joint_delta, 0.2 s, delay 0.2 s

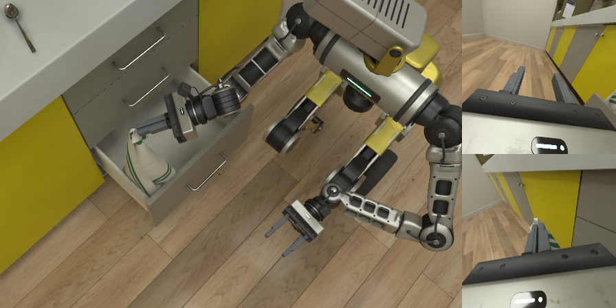R joints 39 14 -14 117 -26 -91 30, 560 -306 734, 83 -51 -24, -52 -85 0, 2. L joints 29 37 -76 113 -56 -66 99, 481 98 504, 99 -11 1, -11 -99 4, 56. Torso joints 8. Camera 829 137 1765, -33 -22 -92, -68 73 6

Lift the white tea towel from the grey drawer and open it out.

R649439426411411456502498 L511434491391350497582500
